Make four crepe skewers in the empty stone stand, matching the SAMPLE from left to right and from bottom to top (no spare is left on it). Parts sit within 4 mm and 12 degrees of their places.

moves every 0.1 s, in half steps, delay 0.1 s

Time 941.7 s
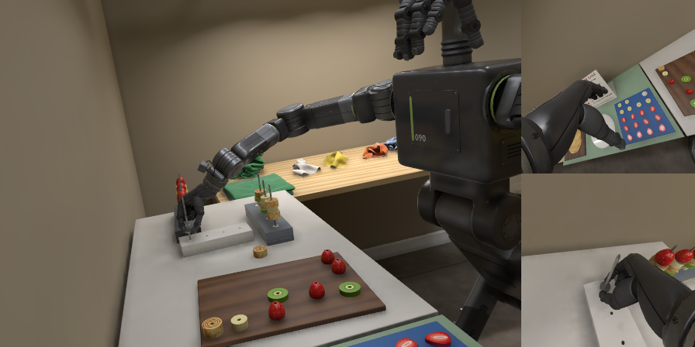C514 R434605537480591465409495540009t515529624i515563625m506544571r490540563l479540557e522544598 L557500391501600501593499537096t515512623i521394624m504394625r487393622l472396602e621511367

Rm500500497r500500497l500500498
R502488501
R503470500m500500497r500501497l500501498
R503452500
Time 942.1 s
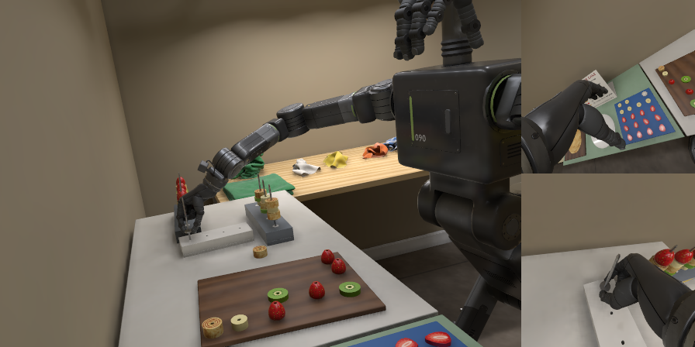C514 R434605537480591465409495540009t515530624i516564625m506544567r490540559l479540554e522544598 L557500391501600501593499537096t515512623i521394624m504394625r487393622l472396602e621511367

R505444504m500500497l500501498
R517442518m500501498r499501499
R535440540
R554450561
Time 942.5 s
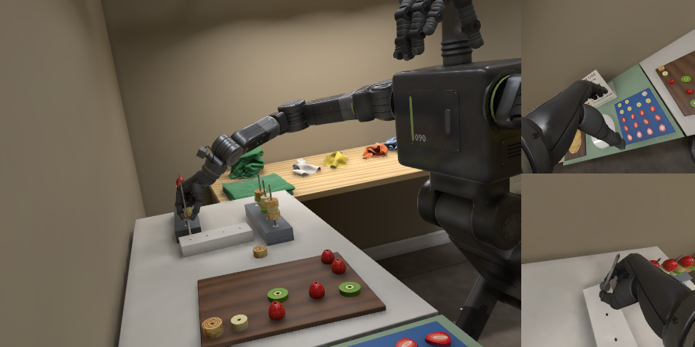C514 R436594539480591465409495540009t515530624i516564625m506544563r490541557l478541552e524540601 L557501390501600501593499537096t515512623i521394624m504394625r487393622l472396602e621511367

R567466574r500502499l500501499
R572480578
R570492579500498500500
R569502578
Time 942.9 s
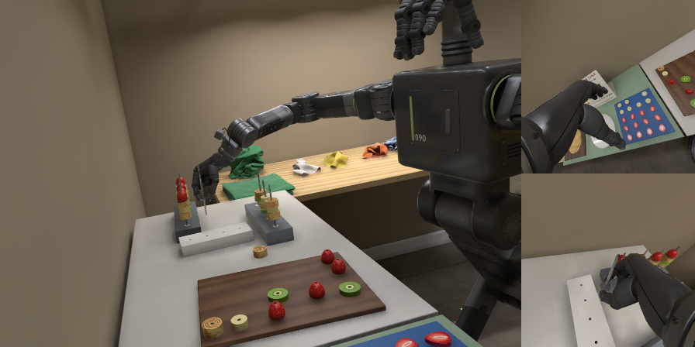C514 R448586554479591465409495541009t515530624i516564625m506545563r490543556l478542551e538536615 L557500391501600501593499537096t515512623i521394624m504394625r487393622l472396602e621511367

R569506578
R569510578
R569514578
R568518575
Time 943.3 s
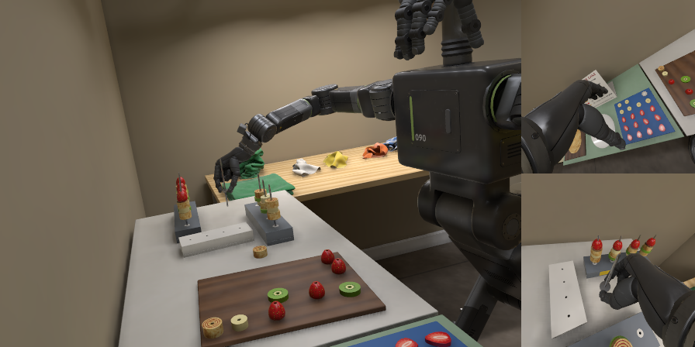C514 R461587568479591465408494540009t515530624i516564625m506545563r490543556l478542551e557532626 L558500391501600501593499537096t515512623i521394624m504394625r487393622l472396602e621511367

R565520573e589484522
R560520566
R550518556500498500500
R540516543
